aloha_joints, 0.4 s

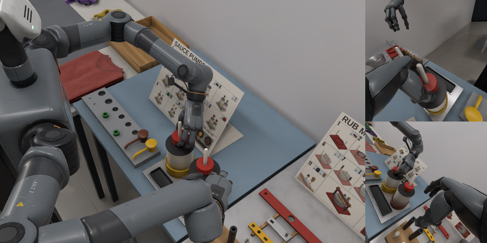R joints 81 128 -90 126 151 -42 -57, 430 -355 1144, 12 24 -96, 68 68 26, 73, tips 16 2 123, 28 91 125, 6 91 124, -13 40 66. L joints 73 40 -71 95 119 -66 -31, 453 -55 1046, -37 5 -93, 14 99 0, 48, tips 17 -13 124, 26 -77 125, 6 -78 125, -14 -43 56. Torso joints 759. Base. Camera 195 -784 1967, 23 63 -74, 94 -35 0
[1.278, 0.705, -1.231, 1.665, 2.084, -1.150, -0.548, 0.50, 0.017, -0.013, 0.124, 0.026, -0.077, 0.125, 0.006, -0.078, 0.125, -0.014, -0.043, 0.056, 1.421, 2.236, -1.575, 2.199, 2.633, -0.734, -1.000, 0.76, 0.016, 0.002, 0.123, 0.028, 0.091, 0.125, 0.006, 0.091, 0.124, -0.013, 0.040, 0.066, 0.759, 0.000, 0.000, 0.000]

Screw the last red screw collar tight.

[1.305, 0.594, -1.223, 1.521, 2.128, -1.329, -0.746, 0.35, 0.017, -0.030, 0.122, 0.025, -0.069, 0.124, 0.006, -0.069, 0.123, -0.014, -0.043, 0.056, 1.420, 2.232, -1.578, 2.197, 2.633, -0.731, -1.002, 0.75, 0.016, 0.002, 0.123, 0.028, 0.091, 0.125, 0.006, 0.091, 0.124, -0.013, 0.040, 0.066, 0.761, 0.000, 0.000, 0.000]
